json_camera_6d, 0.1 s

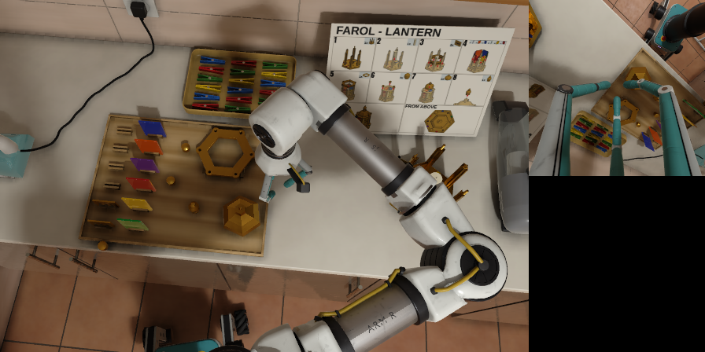R 27 18 1004, 1 36 93, -100 5 -1, 29, tips 0 -21 200, 18 11 200, -18 11 200. Base. Camera 2041, 0 -36 -93
{"arm": {"position": [0.027, 0.018, 1.004], "rotation": [0.049, 0.933, -0.357, -0.999, 0.050, -0.007], "gripper": 0.029, "thumb": [0.000, -0.021, 0.200], "index": [0.018, 0.011, 0.200], "middle": [-0.018, 0.011, 0.200]}, "base": [0.000, 0.000, 0.000]}

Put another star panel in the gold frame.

{"arm": {"position": [-0.039, 0.017, 1.008], "rotation": [0.264, 0.901, -0.345, -0.964, 0.247, -0.094], "gripper": 0.029, "thumb": [0.000, -0.021, 0.200], "index": [0.018, 0.011, 0.199], "middle": [-0.018, 0.011, 0.200]}, "base": [0.000, 0.000, 0.000]}
